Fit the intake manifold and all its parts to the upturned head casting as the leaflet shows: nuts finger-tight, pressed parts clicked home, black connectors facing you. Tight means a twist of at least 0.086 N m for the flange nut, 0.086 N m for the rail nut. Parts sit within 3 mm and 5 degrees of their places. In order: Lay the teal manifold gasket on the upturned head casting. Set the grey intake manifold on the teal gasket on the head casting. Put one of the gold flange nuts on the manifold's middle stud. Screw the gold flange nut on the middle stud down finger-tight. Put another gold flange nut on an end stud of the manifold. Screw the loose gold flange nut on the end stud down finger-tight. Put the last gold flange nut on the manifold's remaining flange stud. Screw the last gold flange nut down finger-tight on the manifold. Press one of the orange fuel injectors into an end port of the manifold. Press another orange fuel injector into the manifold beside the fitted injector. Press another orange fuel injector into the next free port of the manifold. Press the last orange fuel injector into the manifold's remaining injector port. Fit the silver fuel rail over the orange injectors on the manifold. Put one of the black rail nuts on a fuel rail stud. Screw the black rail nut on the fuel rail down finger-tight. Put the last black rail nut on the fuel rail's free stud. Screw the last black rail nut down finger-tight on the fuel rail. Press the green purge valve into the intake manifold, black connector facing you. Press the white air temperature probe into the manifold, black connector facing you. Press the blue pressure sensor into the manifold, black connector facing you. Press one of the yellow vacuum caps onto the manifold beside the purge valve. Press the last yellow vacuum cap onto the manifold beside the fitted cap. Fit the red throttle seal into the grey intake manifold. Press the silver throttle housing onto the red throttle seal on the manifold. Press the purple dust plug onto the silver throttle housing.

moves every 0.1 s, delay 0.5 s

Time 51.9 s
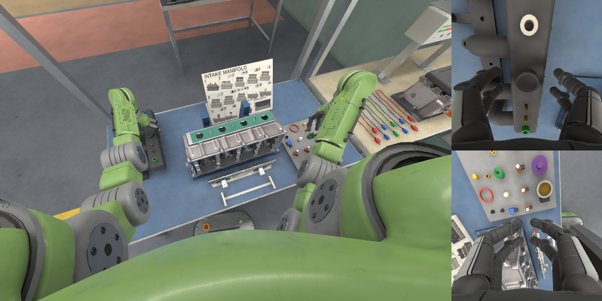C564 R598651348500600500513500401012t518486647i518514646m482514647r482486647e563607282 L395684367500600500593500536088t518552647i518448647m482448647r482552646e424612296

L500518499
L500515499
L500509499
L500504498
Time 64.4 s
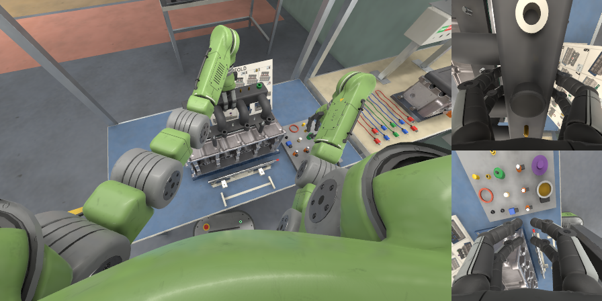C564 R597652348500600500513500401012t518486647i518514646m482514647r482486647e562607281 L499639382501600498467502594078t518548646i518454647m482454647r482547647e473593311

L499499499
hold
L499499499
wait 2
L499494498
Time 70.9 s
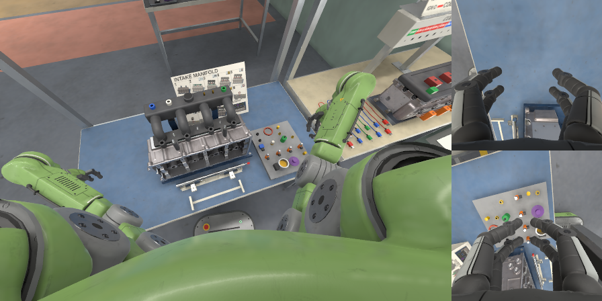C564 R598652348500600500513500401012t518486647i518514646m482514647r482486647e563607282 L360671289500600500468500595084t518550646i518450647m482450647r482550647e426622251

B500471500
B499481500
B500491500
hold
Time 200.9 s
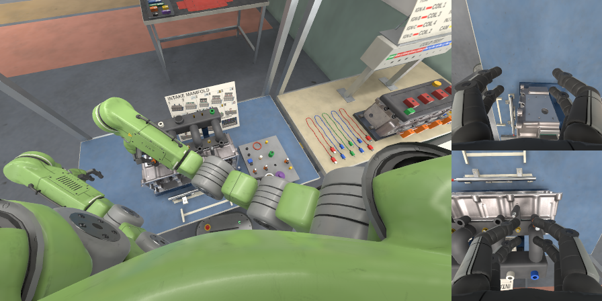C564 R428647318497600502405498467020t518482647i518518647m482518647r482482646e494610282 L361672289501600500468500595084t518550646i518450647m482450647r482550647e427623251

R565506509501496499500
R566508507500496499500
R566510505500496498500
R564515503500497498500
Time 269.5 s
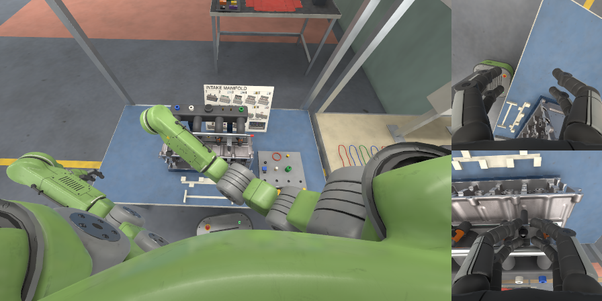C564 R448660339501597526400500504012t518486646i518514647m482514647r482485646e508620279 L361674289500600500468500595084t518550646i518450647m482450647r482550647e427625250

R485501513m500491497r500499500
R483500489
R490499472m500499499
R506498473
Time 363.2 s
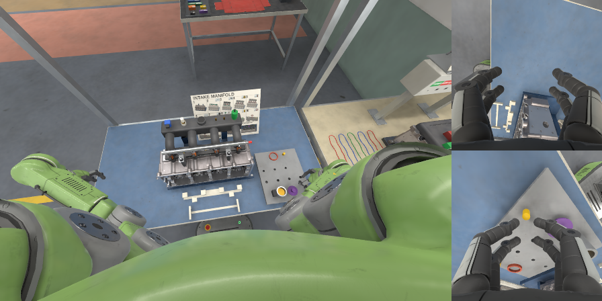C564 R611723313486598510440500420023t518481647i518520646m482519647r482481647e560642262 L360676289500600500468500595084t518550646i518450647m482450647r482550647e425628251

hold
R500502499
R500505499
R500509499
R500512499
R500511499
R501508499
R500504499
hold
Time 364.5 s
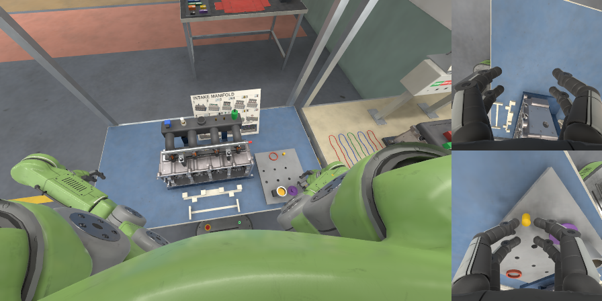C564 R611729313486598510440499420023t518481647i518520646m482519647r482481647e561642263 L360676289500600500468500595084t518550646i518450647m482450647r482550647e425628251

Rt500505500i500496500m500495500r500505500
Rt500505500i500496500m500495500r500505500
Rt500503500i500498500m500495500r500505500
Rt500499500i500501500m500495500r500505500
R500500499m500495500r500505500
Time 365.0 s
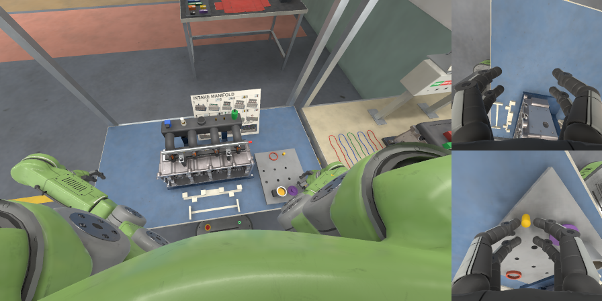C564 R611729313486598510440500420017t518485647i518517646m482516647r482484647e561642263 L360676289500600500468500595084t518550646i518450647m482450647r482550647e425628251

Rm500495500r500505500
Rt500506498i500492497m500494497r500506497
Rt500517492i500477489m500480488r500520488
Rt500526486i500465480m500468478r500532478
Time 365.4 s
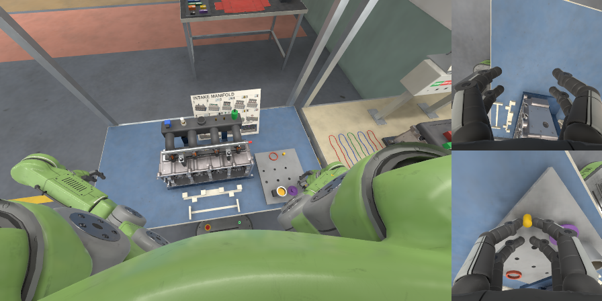C564 R611729313486598510440500420012t518488647i518516647m482511647r482489647e561642263 L360676289500600500468500595084t518550646i518450647m482450647r482550647e425628251

Rt500527484i500463477m500466475r500534475
Ri500463478m500466476r500534476
Rt500526485
hold
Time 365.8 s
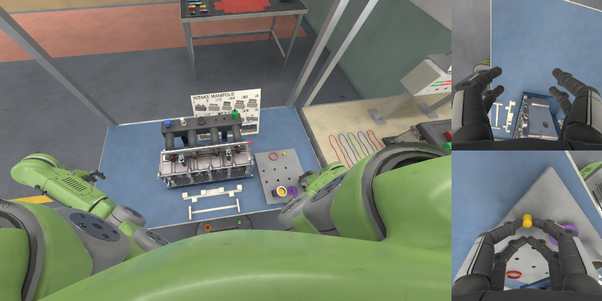C564 R611729313486598510440500420011t518488647i518515646m482506646r482494646e561642263 L360676289500600500468500595084t518550646i518450647m482450647r482550647e425628251

hold
R500494499
R499488500
R494479502
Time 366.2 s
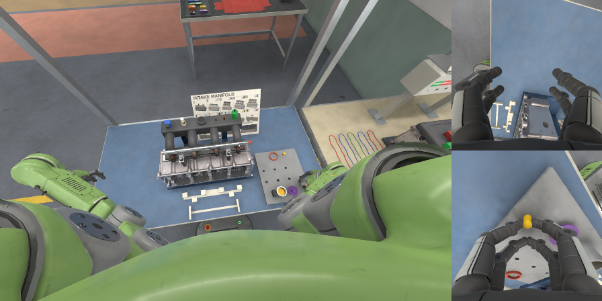C564 R611729313486598510440500420008t518490646i518514645m482505645r482495645e561642263 L360676289500600500468500595084t518550646i518450647m482450647r482550647e425628251

R486471506
R475464512500500500500
R466461517
R459460520500501500500
R456460522
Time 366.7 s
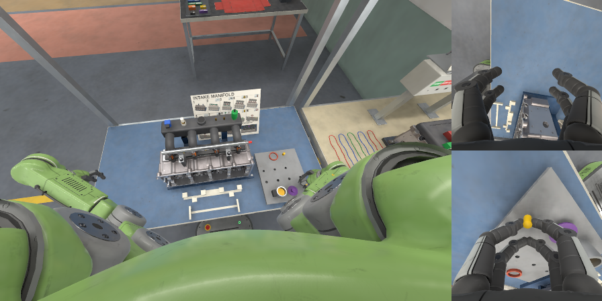C564 R611727313486598510440500420007t518490646i518513645m482505645r482495645e560642262 L360676289500600500468500595084t518550646i518450647m482450647r482550647e425628251

R454460523500501501500
R455460524500502502500
R455460524
R455460524500501501500
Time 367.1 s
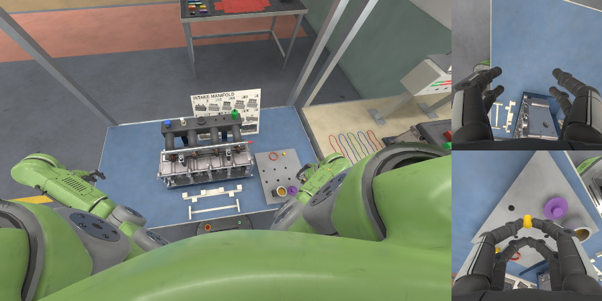C564 R601713318487599510440500420007t518490646i518513645m482505645r482495645e554642259 L360676289500600500468500595084t518550646i518450647m482450647r482550647e425628251

R454460524500501501500
R454460523
R454459523500501502500
R454459523
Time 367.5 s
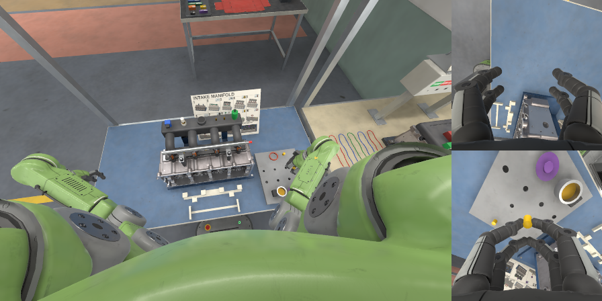C564 R583696328488599511438501422007t518490646i518513645m482505645r482495645e549641256 L360676289500600500468500595084t518550646i518450647m482450647r482550647e426628251

R454460523500502501500
R455460524
R455460524500501501500
R455460523500501501500
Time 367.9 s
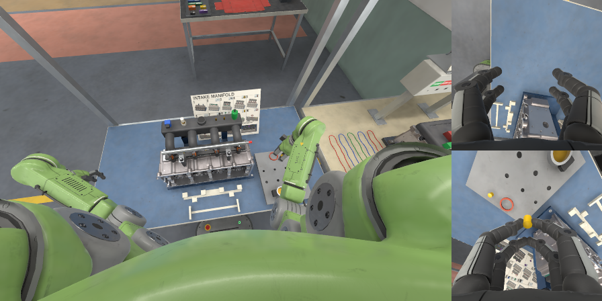C564 R564679338488599511437501423007t518490646i518513645m482505645r482495645e549638260 L360676289500600500468500595084t518550646i518450647m482450647r482550647e426628251

R455460523
R455460523501501501500
R453463523501502501500
R452469524
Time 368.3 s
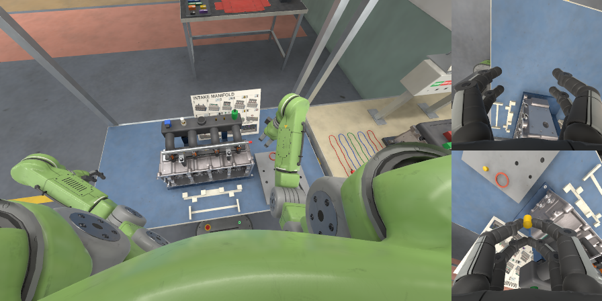C564 R542660349488599511435501424007t518490646i518513645m482505645r482495645e547630274 L360676289500600500468500595084t518550646i518450647m482450647r482550647e426628251

R452482525500501501500
R453495525500501501500
R459509522
R467519517501501501500
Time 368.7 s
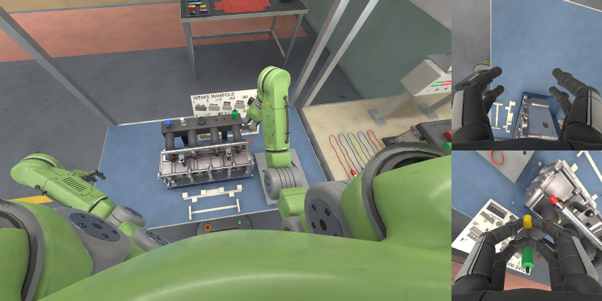C564 R525646358488599511434501425007t518490646i518513645m482505645r482495645e542621284 L361676289500600500468500595084t518550646i518450647m482450647r482550647e426628251

R480520509
R491515504
R499508501
R501504499
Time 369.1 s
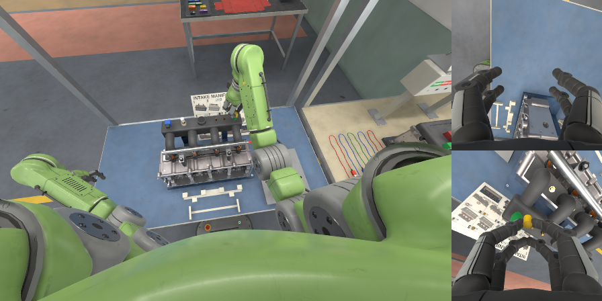C564 R505638368488599511432500427007t518490646i518513645m482505645r482495645e533614297 L361676289500600500468500595084t518550646i518450647m482450647r482550647e426628251

hold
hold
R502500500
hold
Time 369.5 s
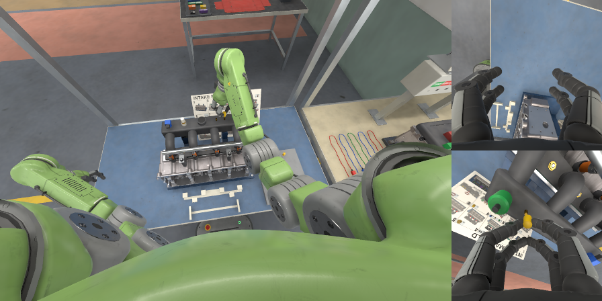C564 R494645373488599511431500427007t518490646i518513645m482505645r482495645e528617301 L361676289500600500468500595084t518550646i518450647m482450647r482550647e426628250

hold
hold
R502499498
R502498498
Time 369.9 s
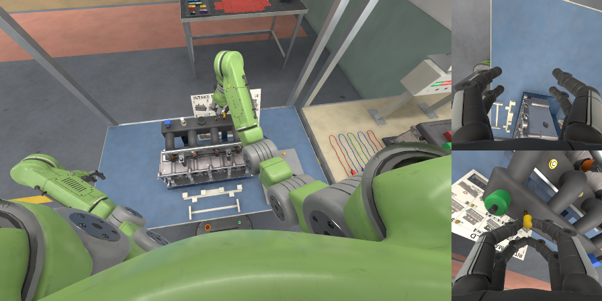C564 R494646373488599511431500427007t518490646i518513645m482505645r482495645e527618302 L361676289500600500468500595084t518550646i518450647m482450647r482550647e426628251

hold
R502500499
R502500499
hold
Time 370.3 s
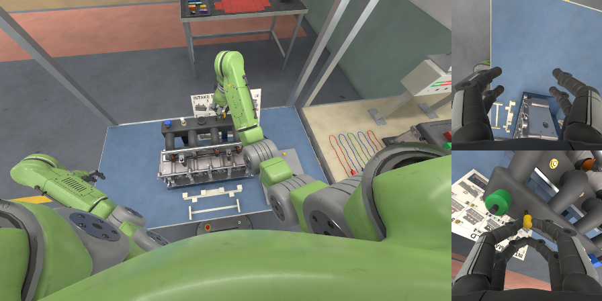C564 R494646374488599512431500427007t518490646i518513645m482505645r482495645e527618302 L361676289500600500468500595084t518550646i518450647m482450647r482550647e426628251

hold
hold
hold
hold
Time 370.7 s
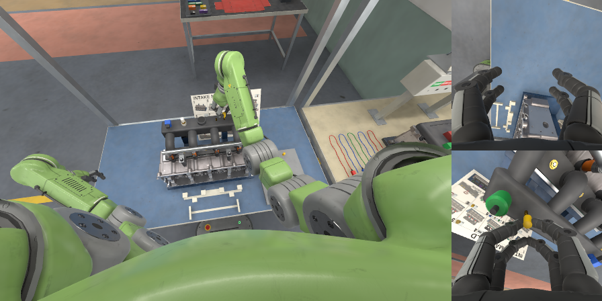C564 R494646373488599512431500427007t518490646i518513645m482505645r482495645e527618301 L361676289501600500468500595084t518550646i518450647m482450647r482550647e426628251

hold
R501500499501500500500
R501501499
R502503499501500500500
R502505500501500501500
R502508500
R501509499
R501507499
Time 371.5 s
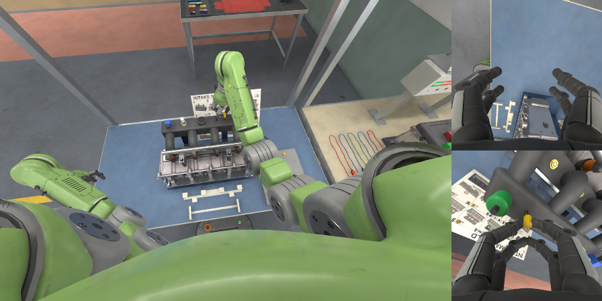C564 R494647373488599512431501427007t518490646i518513645m482505645r482495645e528619301 L361676289501600500468500595084t518550646i518450647m482450647r482550647e426628251

R501505499
Ri499464479
hold
hold
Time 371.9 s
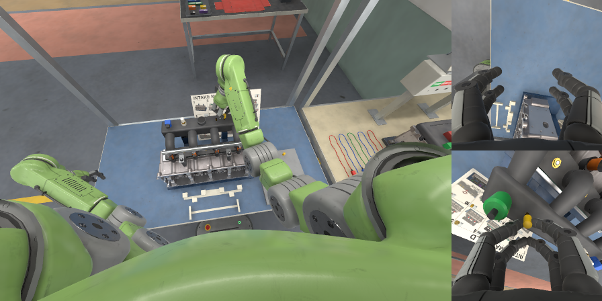C564 R495650374487598513431501427007t518490646i518513645m482505645r482495645e528621300 L361676289500600500468500595084t518550646i518450647m482450647r482550647e426628251

R501503498
R501507498
R501509499
R501510499
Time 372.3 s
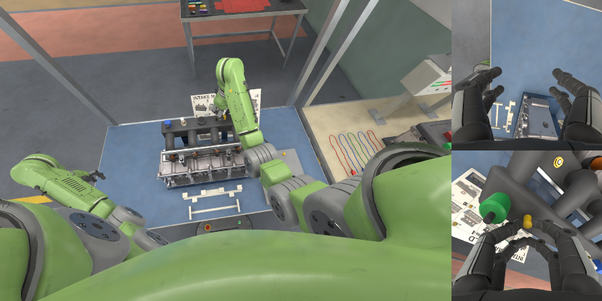C564 R495651374487598513431501427007t518490646i518513645m482505645r482495645e528622300 L361676289500600500468500595084t518550646i518450647m482450647r482550647e426628251

R502511498
R501512498
R501513498
R501511498
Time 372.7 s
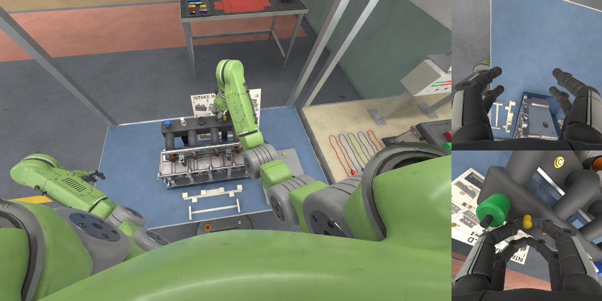C564 R494653374487598513431501427007t518490646i518513645m482505645r482495645e528623300 L361676289500600500468500595084t518550646i518450647m482450647r482550647e426628251

R501507498
R501503498
R501500498
R501498498
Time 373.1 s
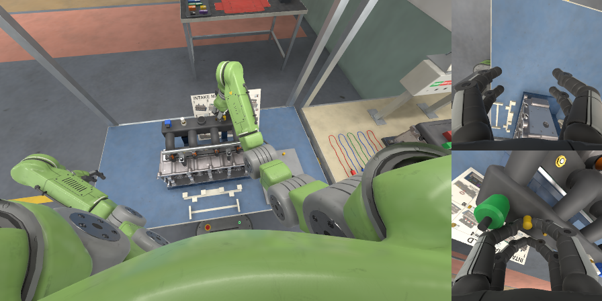C564 R494654375487598514431501427007t518490646i518513645m482505645r482495645e528623301 L360676290500600500467500595084t518550646i518450647m482450647r482550647e426628252

R501498498
R501498498
hold
hold
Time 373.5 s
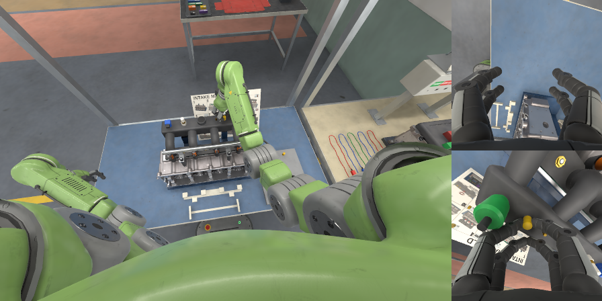C564 R494654374487598513431501427007t518490646i518513645m482505645r482495645e528623300 L360676289500600500468500595084t518550646i518450647m482450647r482550647e426628251

Rt500514493i500480491m500482490r500518490
Rt500501500i500499500m500499500r500501500
Rt500499500i500501500m500501500r500499500
Rt500499500i500501500m500501500r500499500
Rt500499499i500502499m500501499r500499499
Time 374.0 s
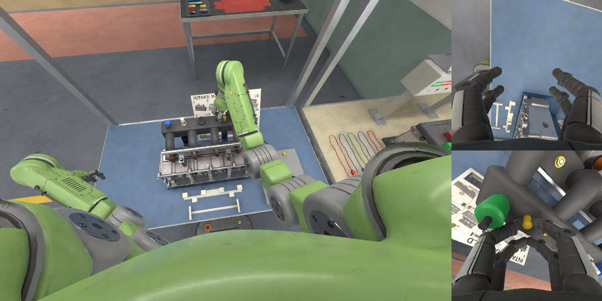C564 R494654374487598513431501427008t518489646i518513646m482505645r482495645e528623299 L361676289500600500468500595084t518550646i518450647m482450647r482550647e426628250

Rt500499499i500502499m500502499r500498499
Rt500496499i500505500m500508500r500492500
Rt500495500i500504501m500508501r500491501
Rt500497500i500501501m500507501
Rt500500501i500499501m500504501r500496501
R502496499t500499501i500500501m500504501r500496501
R502491499
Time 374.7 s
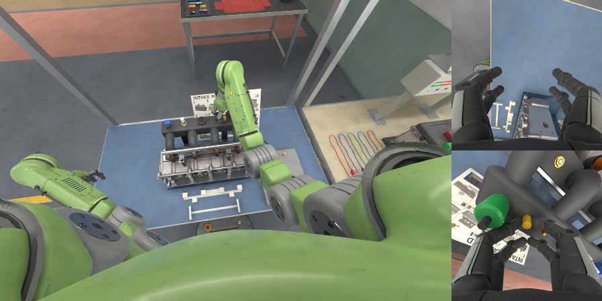C564 R494653374487598513431501427015t518486646i518516645m482508645r482492645e528623299 L361676289501600500468500595084t518550646i518450647m482450647r482550647e426628251

R502483499t500498500
R502474499500501500500
R506467499500503500500m500501500
R514466498500506500500
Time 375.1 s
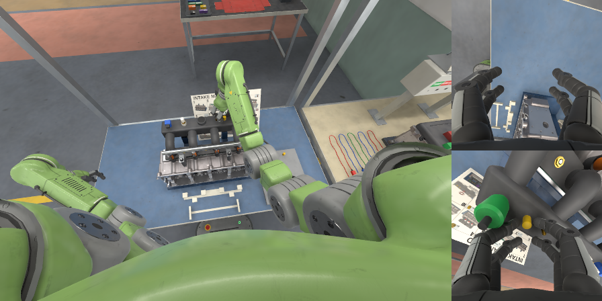C564 R494653374487598513431501427020t518482646i518519646m482516646r482484646e528623299 L361676289500600500468500595084t518550646i518450647m482450647r482550647e426628251

R528472496500511500500
R543483494500517500500
R553498493499521500500
R557512492499523500500
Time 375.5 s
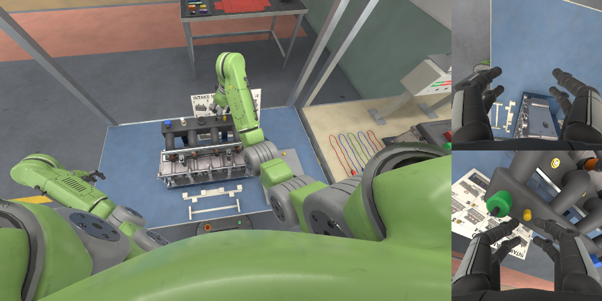C564 R495645374487598513431501428023t518480647i518519647m482519647r482481647e528620301 L361676289501600500468500595084t518550646i518450647m482450647r482550647e426628251

R556525493499523499500
R552536494499522499500
R548543494499520499500
R545547494500519499500
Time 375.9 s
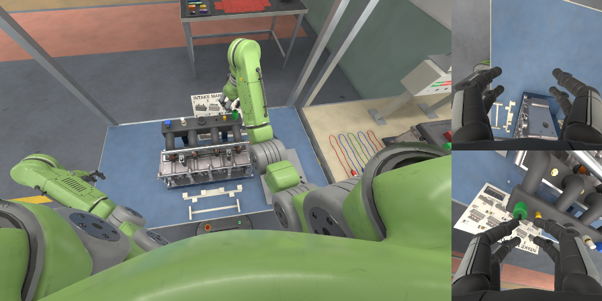C564 R508635372490598516418501442023t518480647i518519647m482519647r482481647e532615300 L361676289501600500468500595084t518550646i518450647m482450647r482550647e426628251

R543549494500518500500
R542549494500518500500
R542549494500518500500
R542549494501517499500
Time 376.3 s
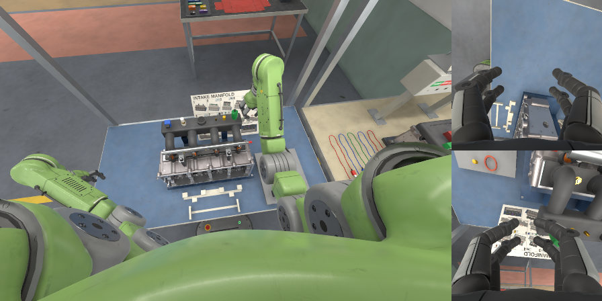C564 R530647370495598517404500471023t518480647i518519647m482519647r482481647e541623294 L360676289500600500468500595084t518550646i518450647m482450647r482550647e426628251

R541549494501517499500
R541549494500517500500
R542550494500518500500
R542549495501518499500
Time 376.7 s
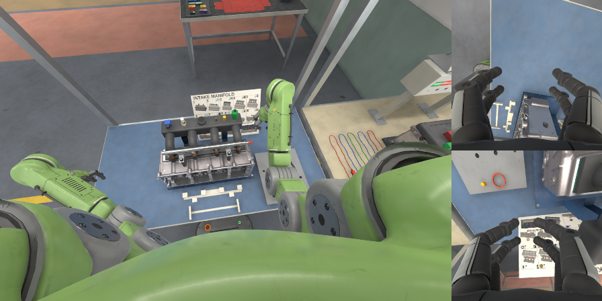C564 R548668368500598517400500497023t518480647i518519647m482519647r482481647e547635287 L361676289500600500468500595084t518550646i518450647m482450647r482550647e426628251

R541550495501517499500
R541549495501517499500
R540547494501517499500
R536542495501515499500
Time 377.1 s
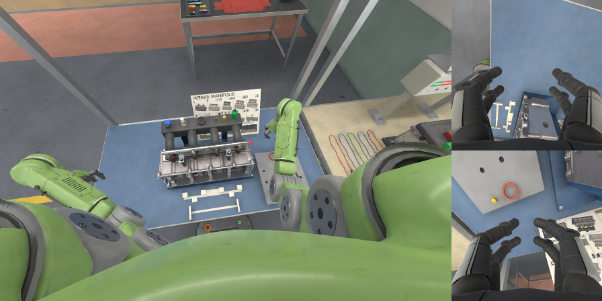C564 R565689366504599516403500522023t518480647i518519647m482519647r482481647e551639281 L360676289500600500468500595084t518550646i518450647m482450647r482550647e426628251

R529533496501512500500
R519521497500508500500
R510511498500504499500
R504504499
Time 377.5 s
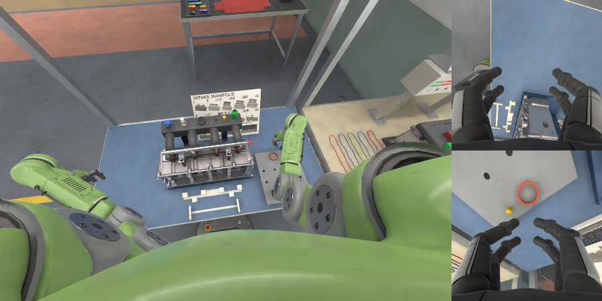C564 R583710364508599515411500546023t518480647i518519647m482519647r482481647e555640281 L360676289500600500468500595084t518550646i518450647m482450647r482550647e426628251

R502501499
hold
hold
hold
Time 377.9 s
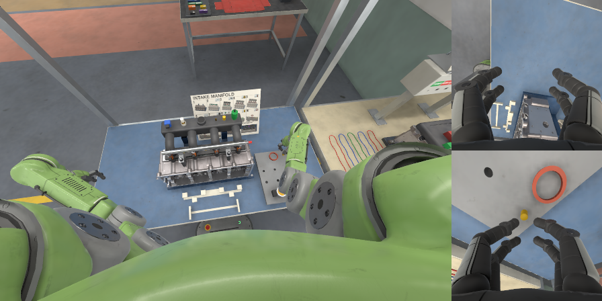C564 R593722363510599513420500560023t518480647i518519647m482519647r482481647e560638285 L360676289500600500468500595084t518550646i518450647m482450647r482550647e425628251

hold
hold
R499500500
hold
R499499499
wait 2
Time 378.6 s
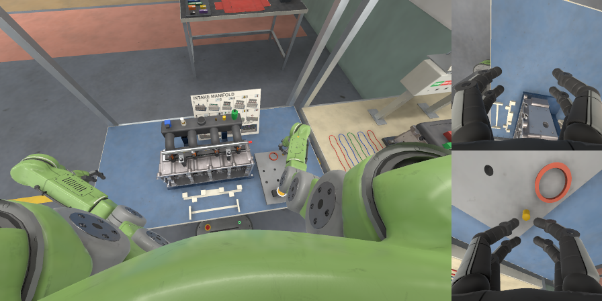C564 R594723363511598514420501560023t518480647i518519647m482519647r482481647e560638286 L360676289500600500468500595084t518550646i518450647m482450647r482550647e426628251

hold
hold
hold
hold
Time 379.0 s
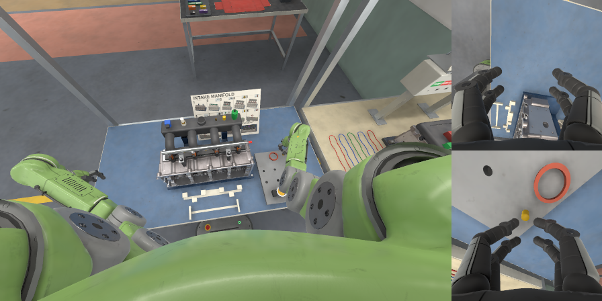C564 R594723363511598514420501560023t518480647i518519647m482519647r482481647e560638286 L360676289500600500468500595084t518550646i518450647m482450647r482550647e426628251

hold
R501502500
R501505500
R501509499
R501512499
R501511500
R501507499
R500504498
hold
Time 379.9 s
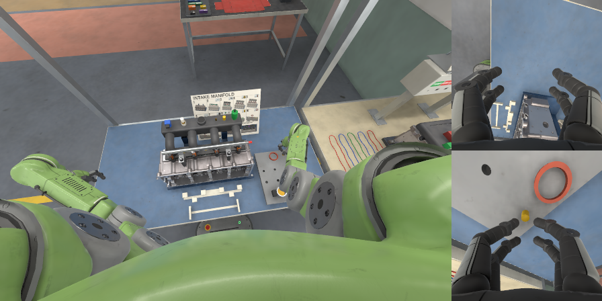C564 R594726363511598513420501560023t518480647i518519647m482519647r482481647e561637287 L360676289500600500468500595084t518550646i518450647m482450647r482550647e426628251

hold
Rt500503500i500496500m500497500r500503500
Rt500505500i500494500m500495500r500505500
Rt500505500i500494500r500505500
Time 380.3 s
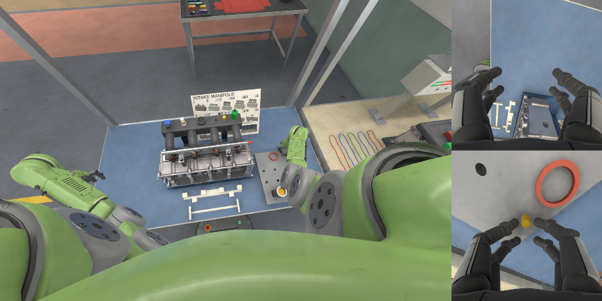C564 R594729363511598513420501560023t518480647i518519647m482519647r482481647e561636289 L360676289500600500468500595084t518550646i518450647m482450647r482550647e426628251

Rt500505500i500494500m500495500r500505500
Rt500505500i500494500m500495500r500505500
Rt500499500i500499499m500495500r500505500
Rt500499500m500495500r500505500
Rm500495500r500505500
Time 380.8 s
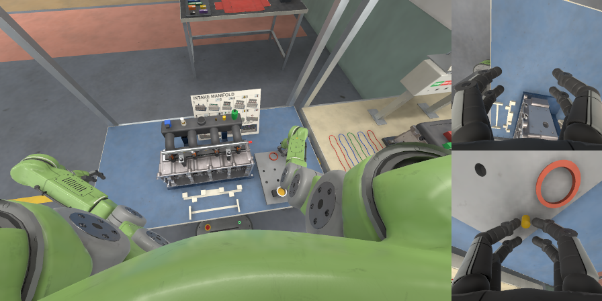C564 R594729363511598514420501560016t518484647i518515647m482516647r482484647e561636289 L360676289500600500468500595084t518550646i518450647m482450647r482550647e426628251

Rm500495500r500505500
Rt500506497i500493497m500494497r500507497
Rt500517492i500478489m500480488r500520488
Rt500525487i500466480m500468478r500532478
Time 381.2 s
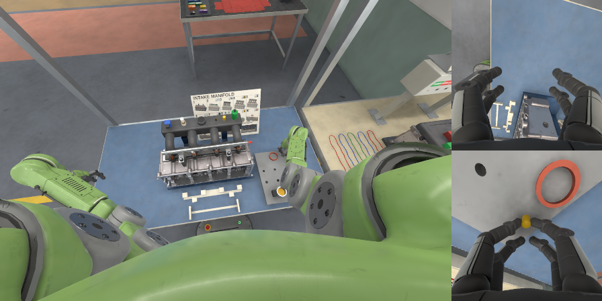C564 R594729363511598514420501560012t518485647i518513647m482511647r482490647e561636289 L360676289500600500468500595084t518550646i518450647m482450647r482550647e426628251

Rt500527486i500463477m500466476r500534475
Rt500526486
hold
hold
